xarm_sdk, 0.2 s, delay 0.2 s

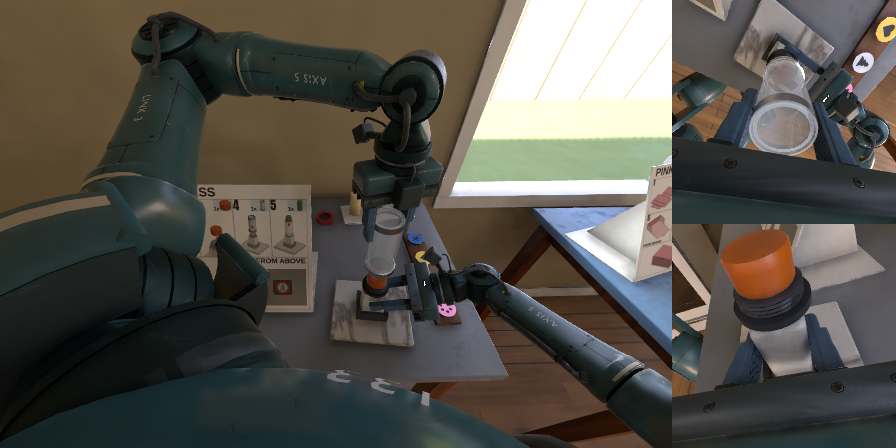R 353 184 74, -58 74 -34, 79 61 0, 40. L 354 189 269, 0 0 -100, 86 -51 0, 51. Base. Head 43 42. Camera 90 57 538, 54 51 -67, 68 -73 0
right.set_servo_cartesian([353.4, 183.6, 74.0, 179.8, -69.9, 128.2])
right.set_gripper_position(308)
left.set_servo_cartesian([354.1, 189.2, 269.1, 179.8, -0.2, 59.2])
left.set_gripper_position(396)
base.move(0.0, 0.0, 0.0)
head.move(42.9, 42.1)

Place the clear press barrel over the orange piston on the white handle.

right.set_servo_cartesian([353.8, 182.8, 72.0, 179.5, -69.8, 128.3])
right.set_gripper_position(261)
left.set_servo_cartesian([353.3, 187.0, 264.4, 180.1, -0.1, 59.3])
left.set_gripper_position(349)
base.move(0.0, -0.1, 0.0)
head.move(42.8, 42.1)
